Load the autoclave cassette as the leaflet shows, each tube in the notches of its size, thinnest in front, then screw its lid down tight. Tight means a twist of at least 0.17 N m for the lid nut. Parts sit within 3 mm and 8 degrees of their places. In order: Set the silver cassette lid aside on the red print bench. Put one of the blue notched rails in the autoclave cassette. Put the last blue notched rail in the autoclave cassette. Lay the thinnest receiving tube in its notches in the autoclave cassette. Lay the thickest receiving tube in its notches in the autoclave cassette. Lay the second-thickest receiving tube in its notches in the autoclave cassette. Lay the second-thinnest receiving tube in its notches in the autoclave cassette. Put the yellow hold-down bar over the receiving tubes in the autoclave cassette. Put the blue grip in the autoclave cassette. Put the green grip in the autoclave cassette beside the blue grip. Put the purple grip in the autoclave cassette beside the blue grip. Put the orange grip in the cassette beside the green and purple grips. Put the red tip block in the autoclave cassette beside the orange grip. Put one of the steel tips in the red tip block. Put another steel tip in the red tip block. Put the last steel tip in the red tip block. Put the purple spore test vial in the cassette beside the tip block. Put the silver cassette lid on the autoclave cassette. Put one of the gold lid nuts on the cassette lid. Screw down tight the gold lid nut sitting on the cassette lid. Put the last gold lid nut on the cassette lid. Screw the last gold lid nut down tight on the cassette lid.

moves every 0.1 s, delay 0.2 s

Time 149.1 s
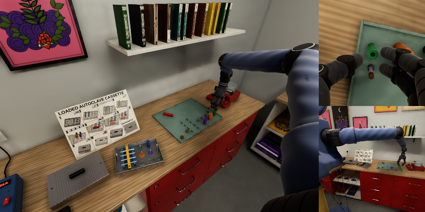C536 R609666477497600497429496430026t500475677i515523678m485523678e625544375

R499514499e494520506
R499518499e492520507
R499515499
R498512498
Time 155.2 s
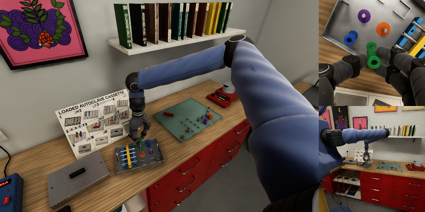C536 R472665397498600497431496427009t500483676i515515678m485513678e575541395

hold
hold
R500499499
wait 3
R499499499
R499499499498500501500
R499500499
R500501499
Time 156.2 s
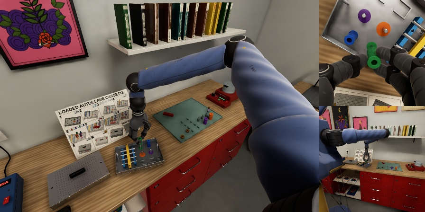C536 R472665397497600497431496427009t500483676i515515678m485513678e575542395

R500502499
R500502499
R499502499
R499502498
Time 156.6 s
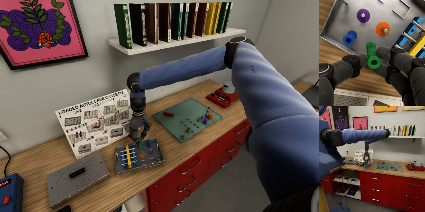C536 R472666398497600495431494428009t500483676i515515678m485513678e576543395

R500503498
R500503499
R500504499
R499504498
